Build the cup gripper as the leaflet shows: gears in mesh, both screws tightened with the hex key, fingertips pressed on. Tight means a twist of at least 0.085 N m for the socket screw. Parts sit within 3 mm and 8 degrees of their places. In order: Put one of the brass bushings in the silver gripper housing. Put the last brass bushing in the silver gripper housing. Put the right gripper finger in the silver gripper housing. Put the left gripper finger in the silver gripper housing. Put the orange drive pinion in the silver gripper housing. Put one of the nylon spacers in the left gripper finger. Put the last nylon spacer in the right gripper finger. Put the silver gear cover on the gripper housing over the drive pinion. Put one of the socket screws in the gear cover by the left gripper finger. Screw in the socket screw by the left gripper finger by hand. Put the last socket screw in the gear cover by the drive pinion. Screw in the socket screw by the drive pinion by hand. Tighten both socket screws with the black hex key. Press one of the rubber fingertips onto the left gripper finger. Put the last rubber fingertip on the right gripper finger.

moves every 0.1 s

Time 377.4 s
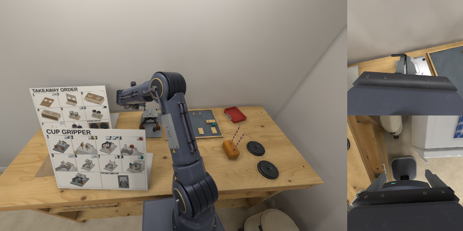C545 R602608229500600500510500401110e549533173 L451636419519571568597499474005e495555340 E584545

L499503499499503501500
L499503499498503501500
L499503499499503501500
L499503499499504501500
L499504499499504500500
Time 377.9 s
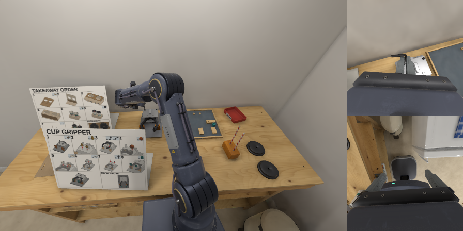C545 R602608229500600500510500401110e549533173 L451636419522571567595500469005e494556341 E584545

L499504499499503500500
L499503498500503501500
L499503499499503501500
L499503499499503501500
L499504499499504501500
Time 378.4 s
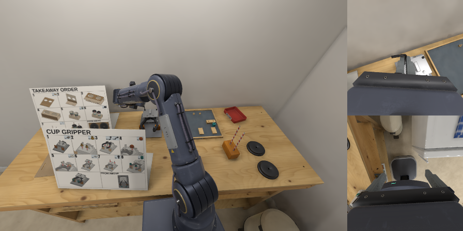C545 R602608229500600500510500401110e549533173 L451636419526571565593499464005e492558341 E584545

L499503499499504501500
L499504499499503500500
L499503499499503500500
L499503499499503501500
L499503499499503501500
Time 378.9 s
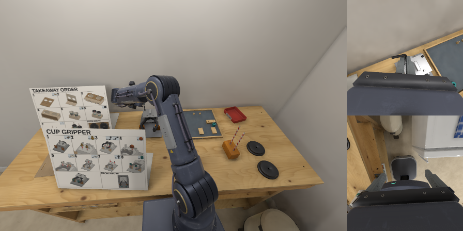C545 R602608229500600500510500401110e549533173 L451636419530571564591499458004e491559342 E584545

L499504498500503501500
L500503498500503501500
L500503498499503501500
L499504499499504500500
L499504499499504500500
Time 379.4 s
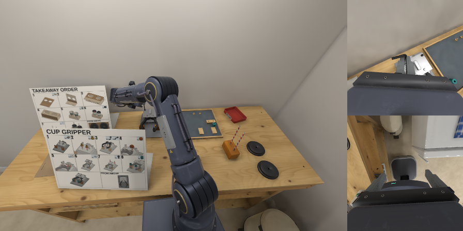C545 R602608229500600500510500401110e549533173 L451636419533571562588500453004e489561343 E584545

L499503499499503500500
L499503499499503501500
L500503499499503501500
L500503499499503501500
hold
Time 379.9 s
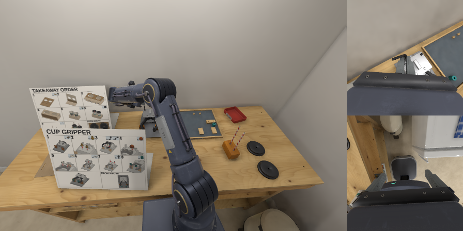C545 R602608229500600500510500401110e549533173 L451636419537571560585500448004e488562343 E584545

hold
L499504498500501500500
hold
hold
hold
hold
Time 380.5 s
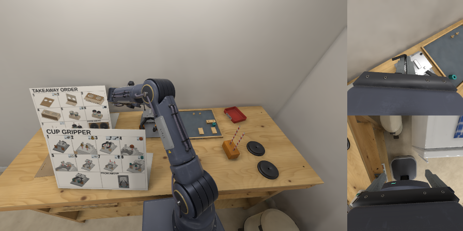C545 R602608229500600500510500401110e549533173 L451636419538570560584499446004e487563344 E584545

hold
hold
hold
hold
hold
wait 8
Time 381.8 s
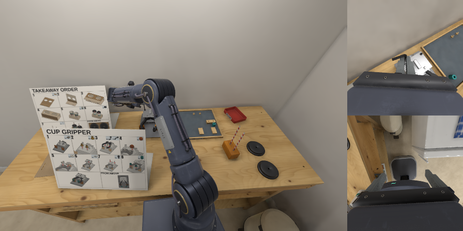C545 R602608229500600500510500401110e549533173 L451636419539570560584499446004e487563344 E584545

hold
hold
hold
hold
hold
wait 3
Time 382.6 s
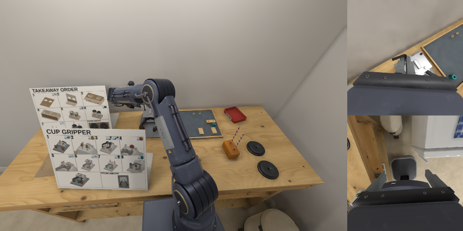C545 R602608229500600500510500401110e549533173 L451636419539570560584499446004e487563344 E584545

hold
hold
hold
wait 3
L499503499498501501500
hold
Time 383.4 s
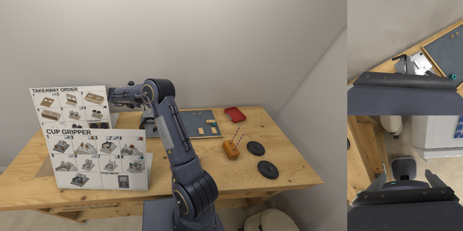C545 R602608229500600500510500401110e549533173 L451636419539571559584499446004e487563344 E584545

L499504499499501501500
L499504498500502501500
hold
L499503499499502501500
hold
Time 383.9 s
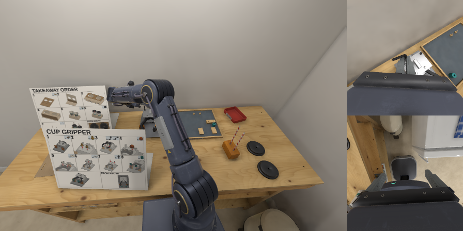C545 R602608229500600500510500401110e549533173 L451636419540571558583500444004e486564344 E584545

L500503499499501501500
L500504499499501501500
L499504499499502500500
L499503499499502500500
hold
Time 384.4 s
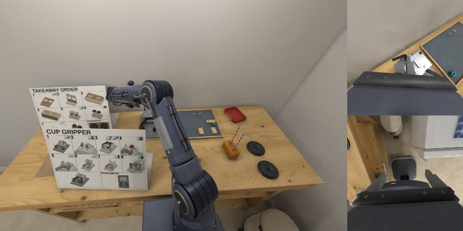C545 R602608229500600500510500401110e549533173 L451636419542571557581499441004e485565344 E584545

L499503499499501501500
L499504498500502501500
hold
L499503499499502501500
hold
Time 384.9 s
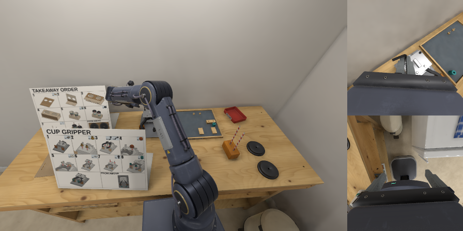C545 R602608229500600500510500401110e549533173 L451636419543571556580500439004e485565344 E584545

L499503499499502501500
hold
L499504499
L499504498500502501500
hold
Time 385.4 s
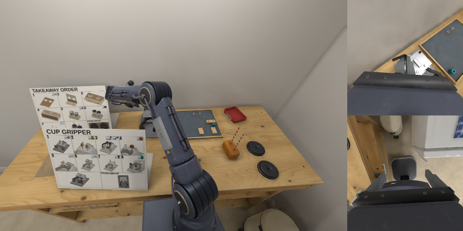C545 R602608229500600500510500401110e549533173 L451636419545571555578500437004e484566345 E584545

L499503499499502501500
hold
L499504499499502501500
hold
L499503499499502501500
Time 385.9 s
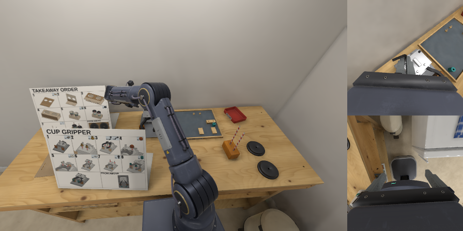C545 R602608229500600500510500401110e549533173 L451636419546571553576500435004e483567345 E584545

hold
hold
hold
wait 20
L500502499
L500501499
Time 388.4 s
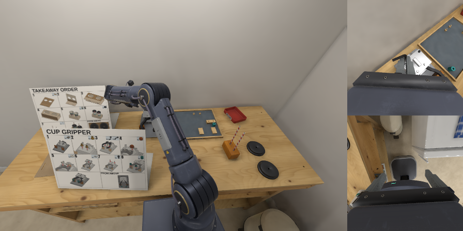C545 R602608229500600500510500401110e549533173 L451636419547571552575499434004e483568345 E584545

L500499499e505501504
L500497499
L499496499500497500500
L499495499500493500500
L498495499501489500500
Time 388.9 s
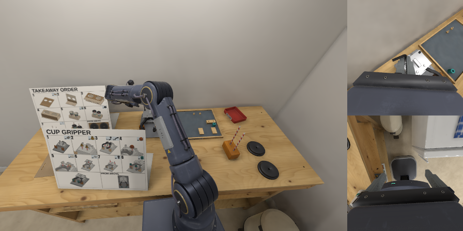C545 R602608229500600500510500401110e549533173 L451635419543572555579499439004e486566345 E584545

L499497499501486501500
L499500499500484500500
L500500499500483500500
L500499499500484500500
L501499499500484501500
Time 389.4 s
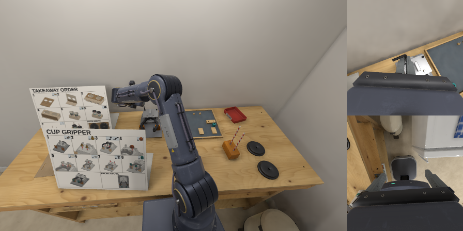C545 R602608229500600500510500401110e549533173 L451635419528571564592500461004e493559342 E584545

L500499500500484500500
L500500499500484500500
L499499499500484500500
L499499499500484500500
L499499499500484500500
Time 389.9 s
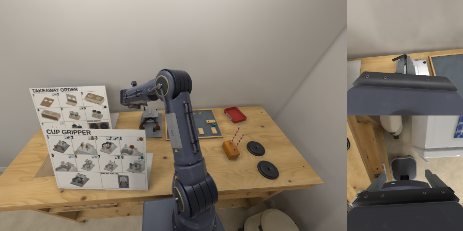C545 R602608229500600500510500401110e549533173 L451635419507571570600500491004e500553339 E584545

L499499499500484500500
L500499499500484501500
L499499499500484500500
L499498499500484500500
L499499499500484500500
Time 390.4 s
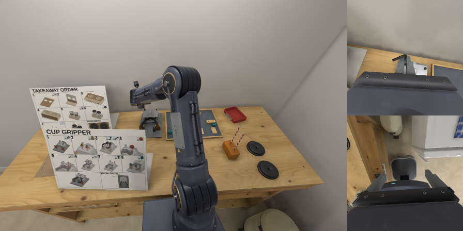C545 R602608229500600500510500401110e549533173 L450635419489571569599500516004e505549336 E584545

L499499499500485500500
L499499499500488501500
L499499499500491500500
L500500499500495500500
hold
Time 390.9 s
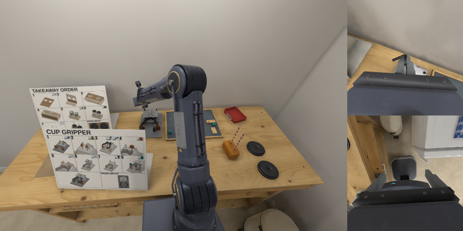C545 R602608229500600500510500401110e549533173 L450635419475571565593500535004e509548335 E584545

L499499499500499500500
hold
hold
hold
L500499498501499500500
L500499498501498500500
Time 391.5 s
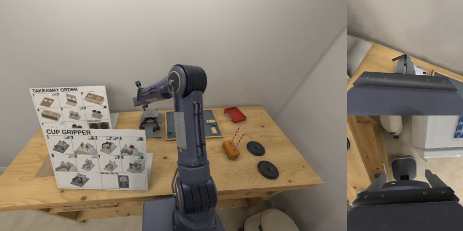C545 R602608229500600500510500401110e549533173 L450635419474571565593500537004e509548335 E584545

L501499498501496500500
L501498499500495500500
L501499499500494500500
L501499499500493500500
L501499498501495500500
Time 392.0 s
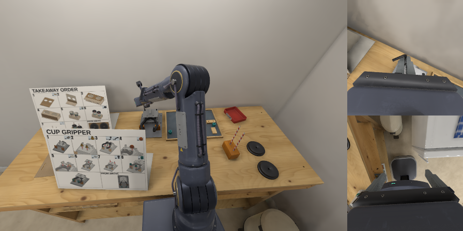C545 R602608229500600500510500401110e549533173 L450635419469571564590500544004e512548335 E584545

L501499498501497500500
L499499498
hold
hold
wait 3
L500500499
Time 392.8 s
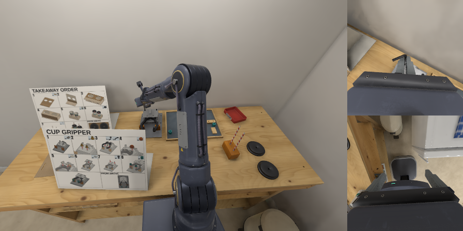C545 R602608229500600500510500401110e549533173 L451635419467570563588500547004e512547335 E584545

L501501499
L500502498
hold
L500501499
L500501499
